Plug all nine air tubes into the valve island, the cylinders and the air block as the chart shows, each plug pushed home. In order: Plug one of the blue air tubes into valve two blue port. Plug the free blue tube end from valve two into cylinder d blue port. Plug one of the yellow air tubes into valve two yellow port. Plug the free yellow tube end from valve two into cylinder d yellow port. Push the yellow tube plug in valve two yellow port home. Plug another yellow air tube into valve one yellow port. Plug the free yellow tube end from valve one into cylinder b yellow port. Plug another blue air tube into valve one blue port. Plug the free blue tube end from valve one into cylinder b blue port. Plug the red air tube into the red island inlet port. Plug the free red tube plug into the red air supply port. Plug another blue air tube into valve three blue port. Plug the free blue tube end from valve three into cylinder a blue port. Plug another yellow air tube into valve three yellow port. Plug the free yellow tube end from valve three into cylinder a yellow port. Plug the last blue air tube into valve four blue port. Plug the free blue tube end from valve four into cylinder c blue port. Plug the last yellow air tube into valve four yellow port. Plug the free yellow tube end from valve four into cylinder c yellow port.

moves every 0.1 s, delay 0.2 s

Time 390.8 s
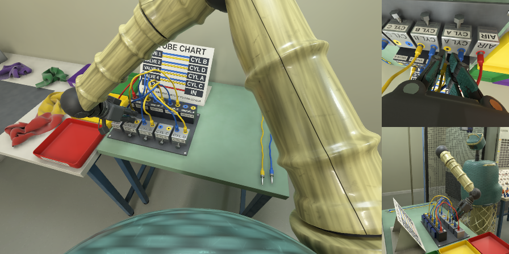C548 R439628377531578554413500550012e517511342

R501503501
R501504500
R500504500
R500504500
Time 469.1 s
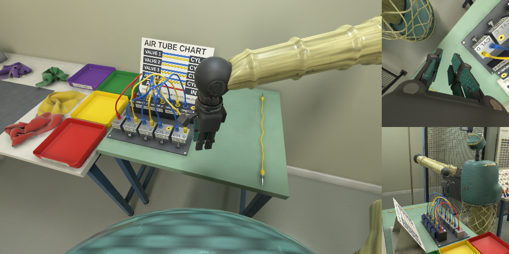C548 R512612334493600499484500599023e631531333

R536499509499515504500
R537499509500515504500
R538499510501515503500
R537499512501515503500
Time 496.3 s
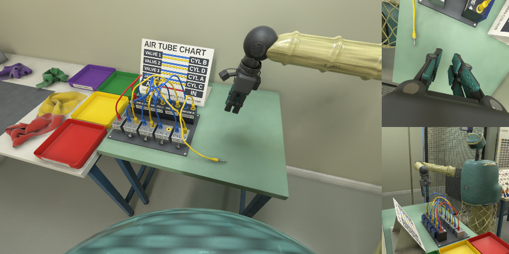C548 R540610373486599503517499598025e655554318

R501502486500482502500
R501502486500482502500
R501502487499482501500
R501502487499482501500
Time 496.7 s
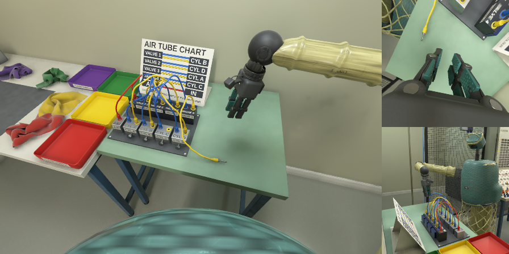C548 R541611367483598499491500600025e658556315

R500501488499482502500
R500501489499482502500e502508498
R500502489499482502500
R499503490499482501500
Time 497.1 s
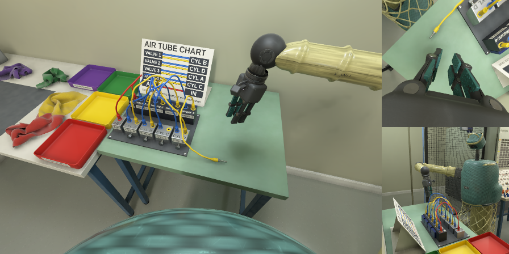C548 R541612361482598493464500593025e660557313

R498502491499483501500
R498502491499482501500
R499502490498482501500
R498502490498482501500
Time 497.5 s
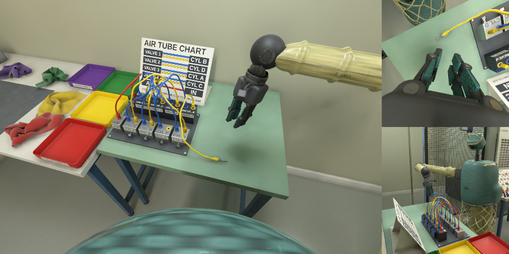C548 R541612357482598487440500580025e660559313

R498503491499482501500
R498503491499482501500e496506506
R498503492498483501500
R497504493498483501500
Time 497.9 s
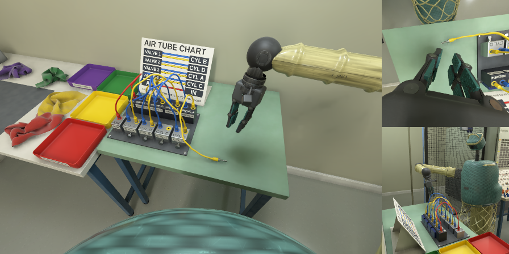C548 R540613353485597480420500560025e659560314

R497504492498482501500
R496503492498482500500
R497503493498482500500
R497504494498482500500
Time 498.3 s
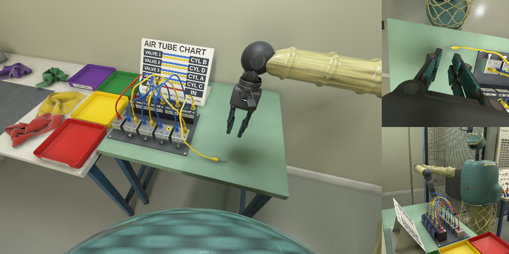C548 R539615349490596474407500537025e656562317

R497504494498482500500
R497505493498482500500e492506510
R497506494498483500500
R496506495498483500500
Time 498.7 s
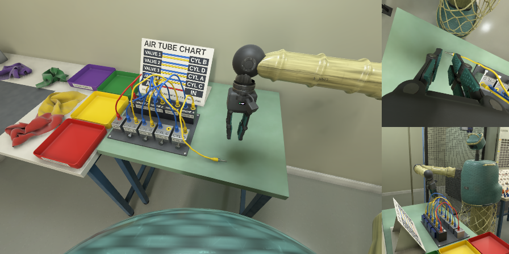C548 R538617347498595470400501510025e653562322

R496505495498482500500
R496505495498482500500
R496505495498482499500
R496506496497482499500
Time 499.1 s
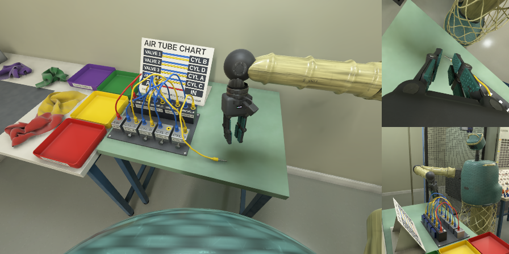C548 R537619344506594467401500483025e649564326

R495507496497482499500e486496513
R495507496498482498500e485488513
R496506497498484498500
R497503498498490499500
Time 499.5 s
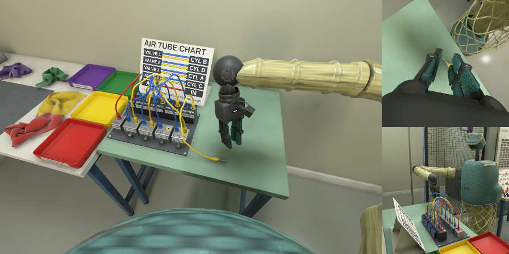C548 R535623342516593466410500456025e643564332

hold
hold
hold
hold
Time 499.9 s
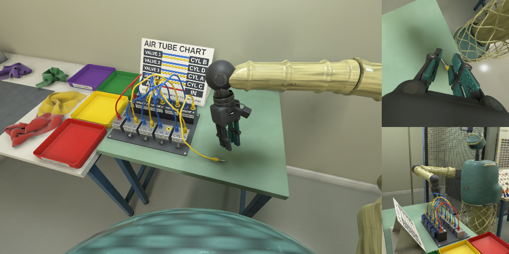C548 R534624342522592467416500446025e639562335

R498504499499493499500e492489505
R496507498498485498500e485480510
R494507498498482498500e480477512
R494507499498482498500e478478512
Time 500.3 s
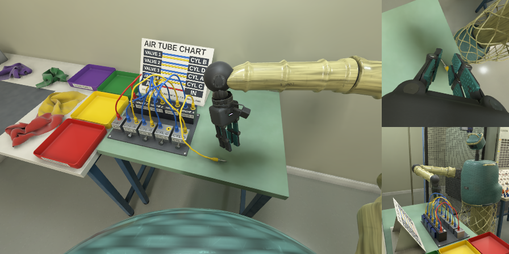C548 R534625341525591468420500440025e637561336

R495508499498482497500
R494510499497483496500
R493512500497483495500e473491516
R493513501497483495500e468483515
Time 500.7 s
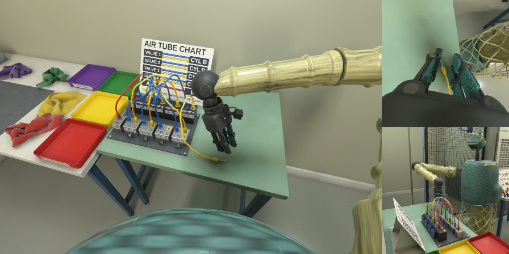C548 R532629341537589473440501420025e628552342

R492515500497484494500e466488516
R493517500497485492500e462490517
R494517501497486492500e461486515
R494515500498488494500
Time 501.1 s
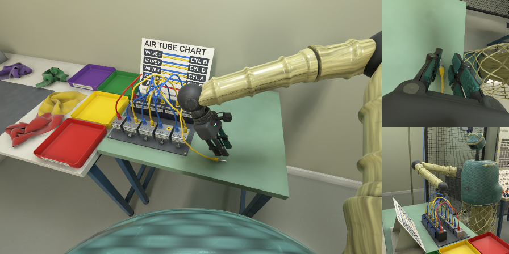C548 R529635341551584479461500408025e615548349

R496510499499491496500
R498506499500494498500
hold
R499500499
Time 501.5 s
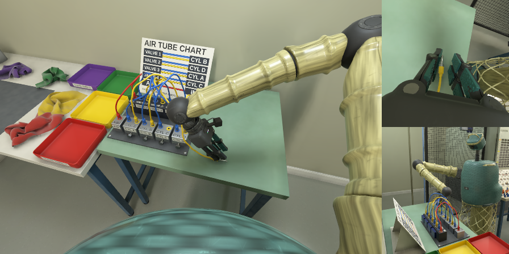C548 R527641341561578486477500403025e602545354

R500500499500500500500
hold
hold
hold
